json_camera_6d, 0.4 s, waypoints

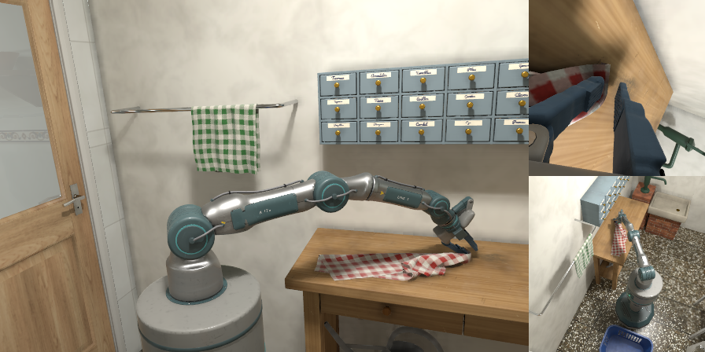R 712 244 1341, 69 62 37, 72 -64 -27, 22. Camera 1509, -7 -97 -25
{"arm": {"position": [0.712, 0.244, 1.341], "rotation": [-0.068, -0.448, 0.891, 0.720, -0.641, -0.267], "gripper": 0.022}}

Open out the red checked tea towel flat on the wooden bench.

{"arm": {"position": [0.651, 0.192, 1.306], "rotation": [-0.331, -0.251, 0.909, 0.716, -0.694, 0.069], "gripper": 0.022}}
